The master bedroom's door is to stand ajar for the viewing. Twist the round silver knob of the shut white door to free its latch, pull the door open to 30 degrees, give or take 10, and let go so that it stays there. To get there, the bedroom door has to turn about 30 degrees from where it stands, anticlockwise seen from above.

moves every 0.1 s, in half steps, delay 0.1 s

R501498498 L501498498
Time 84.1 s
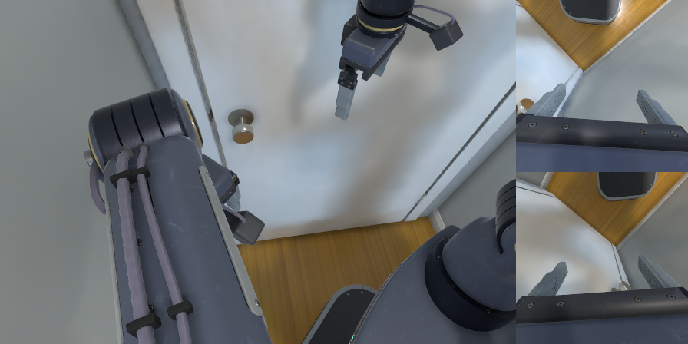C559 R538604348500600500438500421110e611537319 L476609287500600500438500421110e505538216

R490506502500504503500 L502500491500498500500
R474520506502512507496 L503500481500494503500
R453534512504520514500 L502500470500488506500
R436542517506526518494 L504500461499482507500
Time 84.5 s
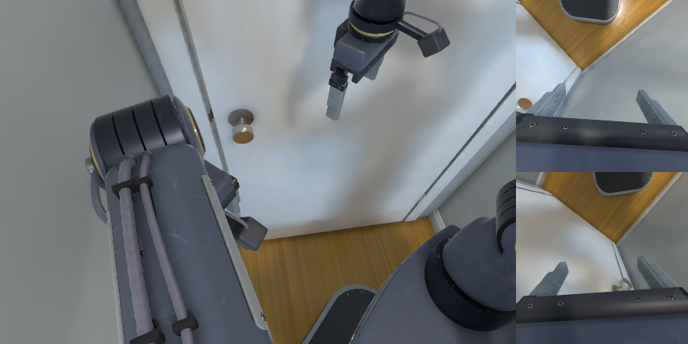C559 R534607349496600501434498425106e609537320 L476609285499600500441499419110e506537214

R428550520506530521500 L505502457499480507500
R425552521508530522496 L505502454499482507500
R424552522506532524500 L504500451498482506500
R424550522506532524496 L503500453498480506500
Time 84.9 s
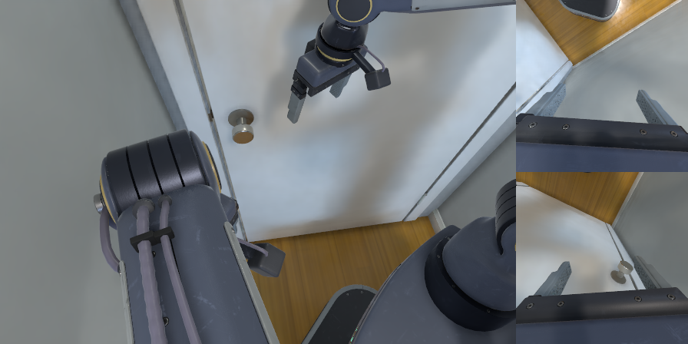C559 R516619355481598508418489444098e598538325 L477609274493600498455495411110e511536204

R425548523508530522500 L503502456500480506500
R425548521508530522496 L505502454500482506500
R431546520508530522500 L505500457499484507500
R440540518506526521496 L504500464498484506500
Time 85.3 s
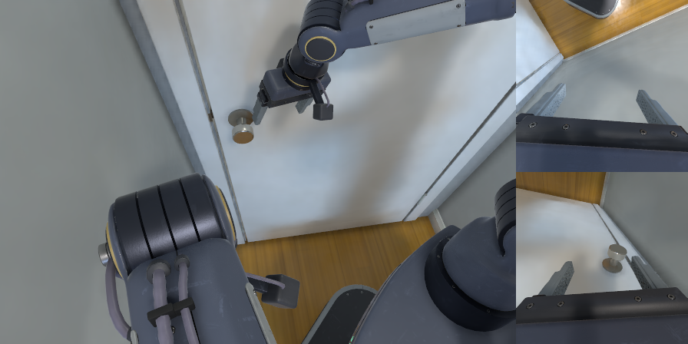C559 R500630360469593519410478463090e585541329 L477610265489599497468493406110e515536196

R452532514504520517500 L503500471499486504500
R465522510504514511500 L504500477500490503500
R479512506502510507500 L504498485
R493502502502504504500
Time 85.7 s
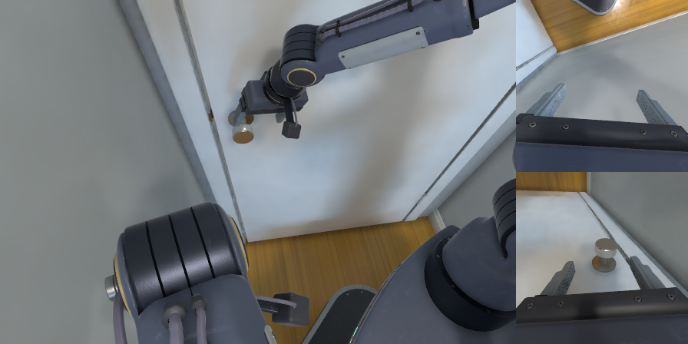C559 R491636362464590525408471474086e577543329 L478610260487599496475493403110e517537192

R500500500
hold
L501500498
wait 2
R504496498 L503498497
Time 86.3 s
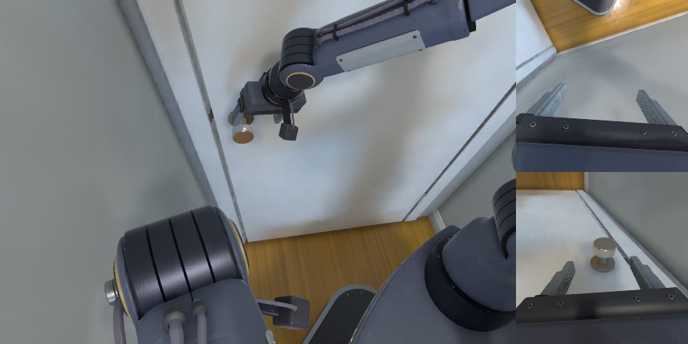C559 R491636363463590526408470473086e577543329 L478610260487599496475493403110e517537192

hold
hold
hold
R488532505501510508500
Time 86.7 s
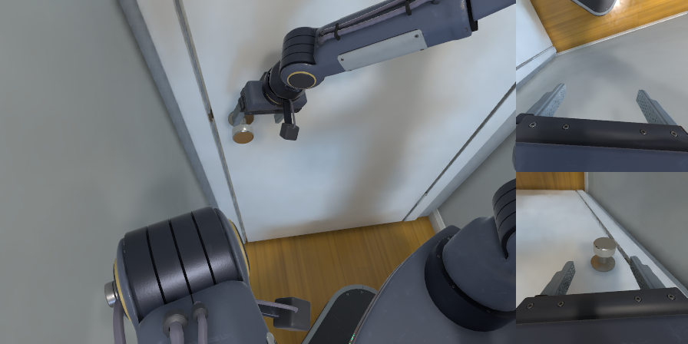C559 R491636362463590526408470473086e578542329 L478610260487599496475493403110e517537192

R473566514503518518500
R459584520505524522500
R455582525503524524500
R461570525503516515500
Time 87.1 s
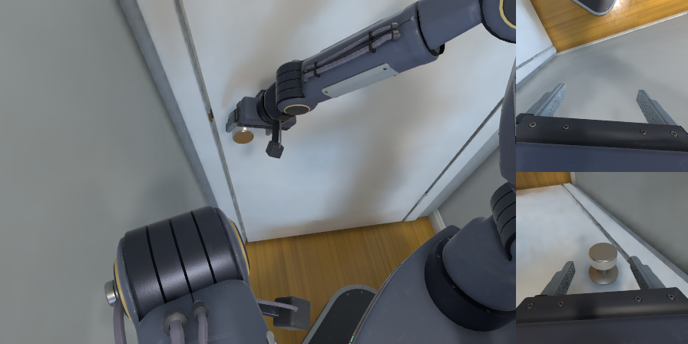C559 R483653367456583534410457487086e560548324 L478610260487599496475492403110e517537192

R471552522502506507460
R481534516500502503460
R492518509500500500460
R497506503502498501460
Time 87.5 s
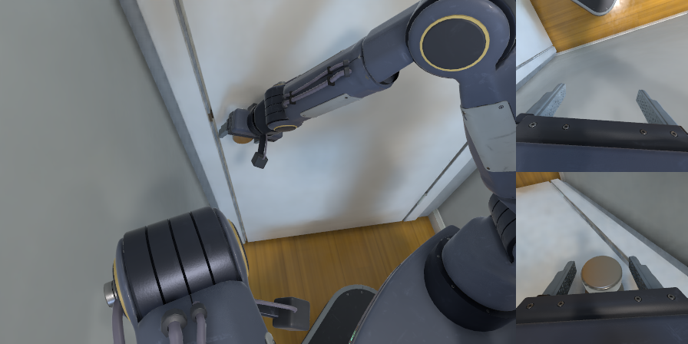C559 R479661371455582535411455490067e551554324 L478610260487599496475493403110e517537192

R500500500502498501460
R501498498500500500460
R501498498500500500490
R501498498500500500490
R501498498500500500490
hold
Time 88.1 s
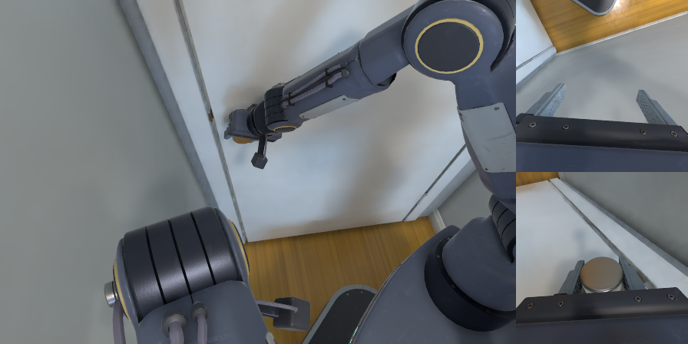C559 R478661371454581536412455489051e550554324 L478610260487599496475493403110e517537192

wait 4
R503500500501500490500
R506500500503500474500
R507502501504500464500
R508500499505500463500
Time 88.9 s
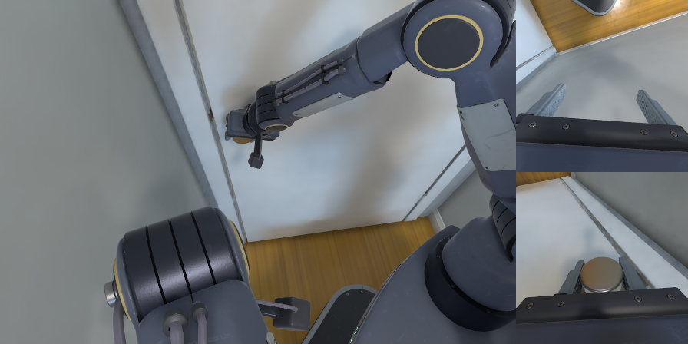C559 R479661371464586537407466488051e550555326 L478610260487599496475493403110e517537192

R508500499505500463500
R507500501505500463500
R507498501505500460500
R507498501505500460500
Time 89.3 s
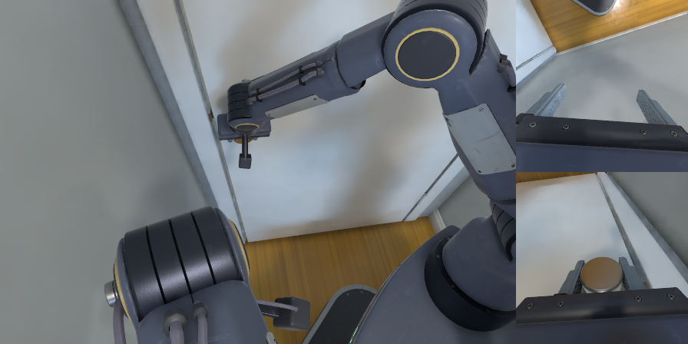C559 R482662371490591540401494488051e546559326 L478610260487599496475493403110e517537192

R507496501505500460500
R507496501507500461500
R506496492505498470500
R506496481503496484500
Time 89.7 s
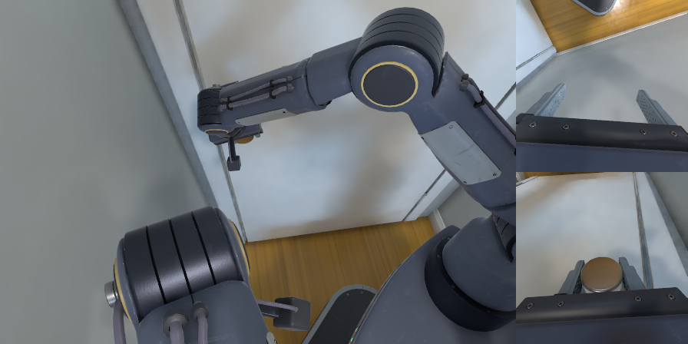C559 R484662371517589543404525488051e536567324 L478610260487599496475493403110e517537192

R507498464501492496500
R511498447501488498500
R517498428500486497500
R521498413500484497500
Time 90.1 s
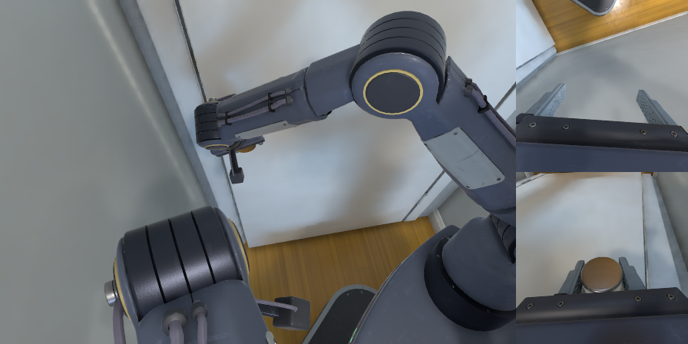C559 R486662361516588545405526482051e538563318 L478610260487599496475493403110e517537192

R527498403499482502500
R531498401497482503500
R533498405496482505500
R536498408495482509500 L502498501499500502500
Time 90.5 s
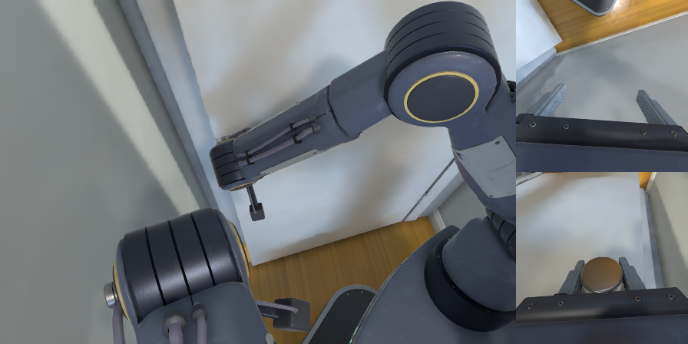C559 R492662340507589546407523470051e543554308 L478610260487599496475493403110e517537192

R539498407495482509500
R542498410495482509500
R546498411495482509500
R551498412494482508500
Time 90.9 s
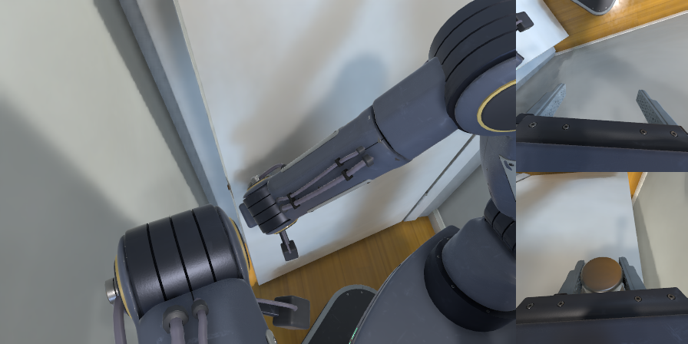C559 R499662323495590543410515460051e549548301 L477610260486599495475492403110e517537192

R554496415494482508500
R557496417494482508500
R557496423494482508500
R554496433494484508500
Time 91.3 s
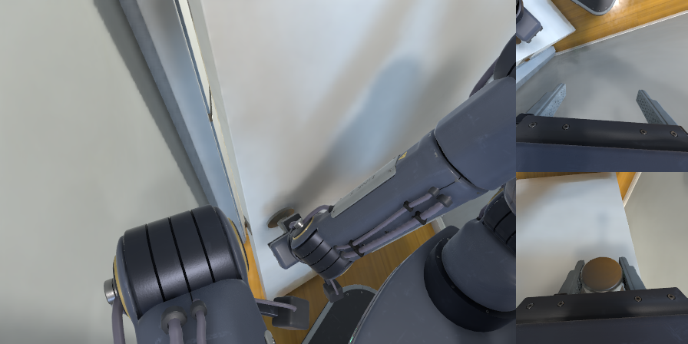C559 R510662302482591537415505447051e560541290 L477610260486599495475492403110e517537193

R548496446494486508500 L504500501
R542496457495490506500
R534496469496492505500
R525496482497496503500
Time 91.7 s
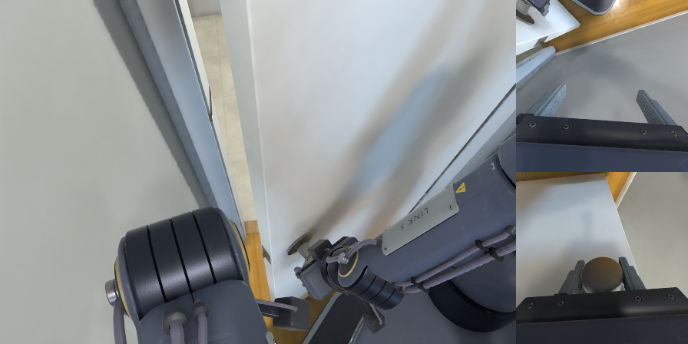C559 R518662291474591531420497440051e567538283 L478610260486599495475492403110e517537193

R516496493499500502500
hold
R508496506500502500500
R508496506
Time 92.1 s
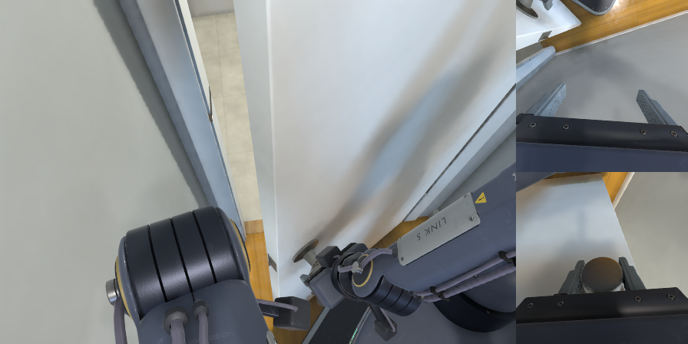C559 R519662289472591529421495440051e569538282 L477610260486599495475492403110e517537193

hold
R508496506501502498540
R508494506501502498540
R509492505501502498540
R509492505501502498540
R509490505503502500540
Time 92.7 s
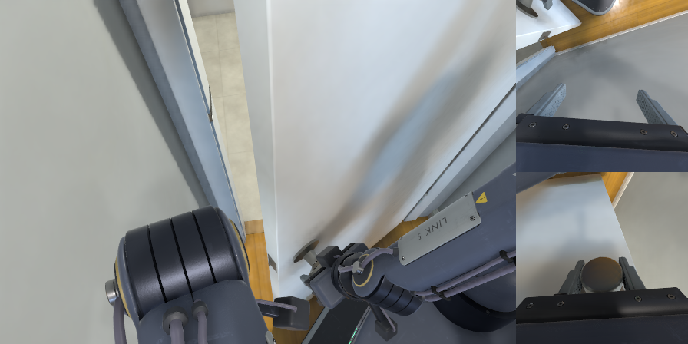C559 R520661289472591530420496440061e569538282 L477610260486599495475492403110e517537193

R504490501500502500540
R505486497500500500535
R511468491500500500500
R521444481
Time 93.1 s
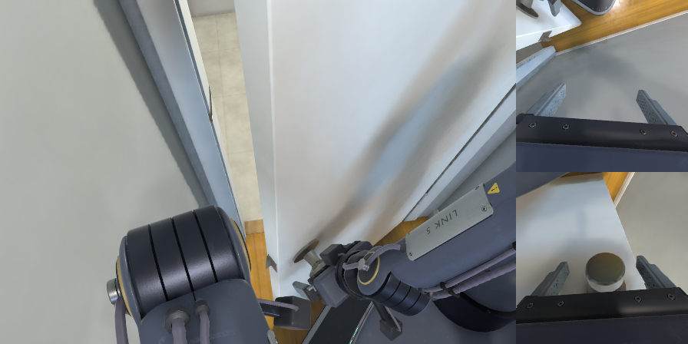C559 R521657288472591530420496440110e574536286 L477610260486599495475492403110e517537193

R531420469
R535410462
R535416462
R533432467
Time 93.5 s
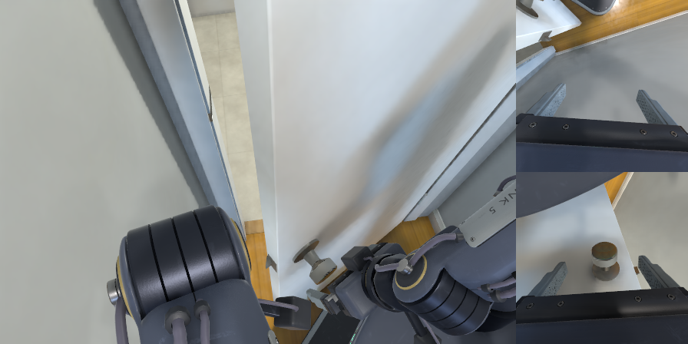C559 R528640281472591530420495440110e591532296 L478610260486599495475492403110e517537193

R523452475
R512474486
R504490495
hold
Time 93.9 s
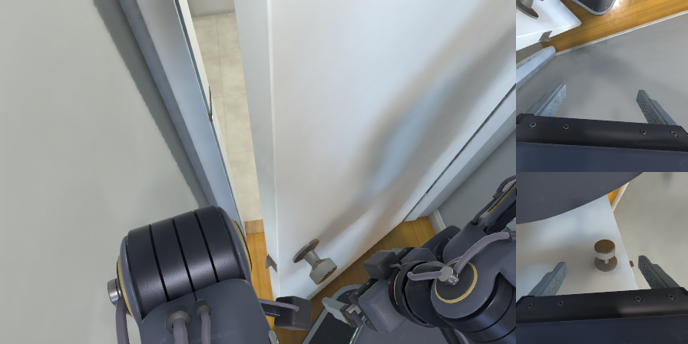C559 R531633277472591530420496440110e596532299 L478610260486599495475492403110e517537193

hold
hold
hold
hold
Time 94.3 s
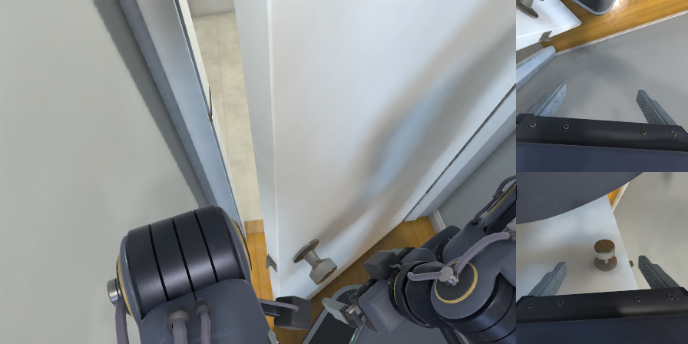C559 R531633277473591530420496440110e596532299 L478610260486599495475492403110e517537193

hold
hold
hold
